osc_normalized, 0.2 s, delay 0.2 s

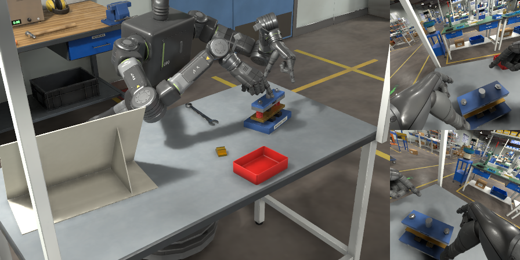R 561 -77 154, 4 39 -92, 100 -1 4, 71, tips 15 -12 123, 15 105 124, 6 44 74, -10 40 66, -21 39 59. L 564 78 156, 3 -39 -92, -100 1 -3, 72, tips 15 12 123, 15 -105 124, 6 -44 74, -10 -40 66, -21 -39 60. Base. Camera 1408 -1533 909, -54 69 -47, 80 60 -4

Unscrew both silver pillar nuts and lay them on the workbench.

[0.006, 0.038, -0.001, -0.308, -0.040, 0.387, -0.21, 0.000, 0.058, 0.003, 0.000, -0.059, 0.004, 0.000, 0.000, 0.000, 0.000, 0.000, 0.000, 0.000, 0.000, 0.000, 0.004, -0.022, -0.004, 0.106, -0.098, -0.490, -0.13, 0.002, -0.071, 0.000, 0.000, 0.056, 0.007, 0.000, 0.000, 0.000, 0.000, 0.000, 0.000, 0.000, 0.000, 0.000, 0.000, 0.000, 0.000]
